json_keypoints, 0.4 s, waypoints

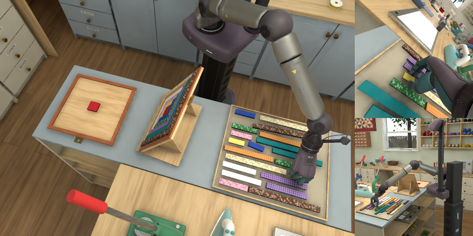R 304 683 919, 0 0 -100, 83 56 0, 19, tips 15 30 124, 24 64 126, 6 64 126, -10 40 66, -21 39 60. Base. Camera 819 525 1894, -33 -31 -89, -70 72 1
{"arm": {"points": [304.0, 683.1, 1038.9, 287.8, 672.3, 918.9, 320.1, 694.0, 919.0], "thumb": [15.2, 30.1, 123.9], "index": [23.7, 64.0, 125.5], "middle": [6.1, 63.8, 125.5], "ring": [-10.0, 40.2, 66.0], "little": [-21.5, 38.9, 59.7]}, "base": [0.0, 0.0, 0.000]}

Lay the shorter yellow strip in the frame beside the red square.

{"arm": {"points": [303.9, 682.9, 1032.3, 281.3, 668.0, 912.3, 326.4, 698.3, 912.4], "thumb": [15.2, 22.1, 124.5], "index": [23.7, 72.0, 125.5], "middle": [6.1, 71.8, 125.5], "ring": [-10.1, 40.2, 66.0], "little": [-21.4, 39.4, 59.0]}, "base": [0.0, 0.3, 0.000]}
